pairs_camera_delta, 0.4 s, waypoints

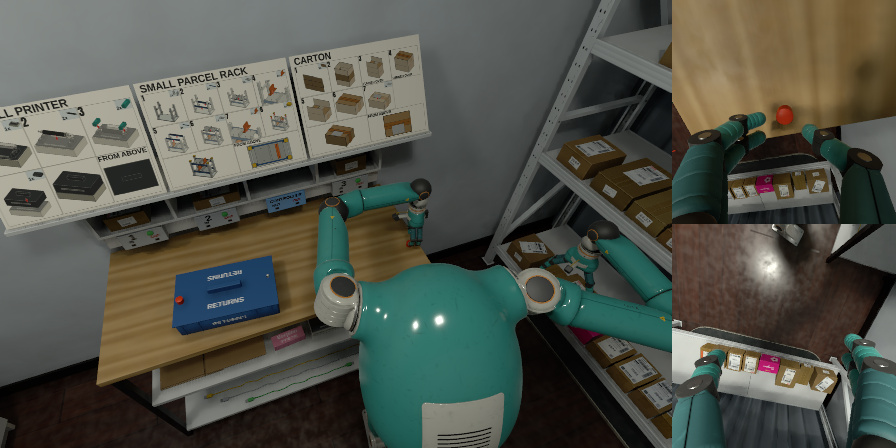R 749 182 1168, 3 67 74, -59 -58 56, 126, tips 0 -75 146, 12 74 147, -12 74 147. L 284 48 1339, 4 69 73, -7 -72 69, 39, tips 0 28 145, 12 -28 147, -12 -28 146. Base. Camera 1084, -3 -67 -74

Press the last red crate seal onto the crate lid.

R: index index_x=+0 index_y=+0 index_z=+0 middle middle_x=+0 middle_y=+0 middle_z=+0 | L: position x=+0 y=+2 z=+3 grip=+1 thumb thumb_x=+0 thumb_y=+0 thumb_z=+0 index index_x=+0 index_y=+0 index_z=+0 middle middle_x=+0 middle_y=-1 middle_z=+0
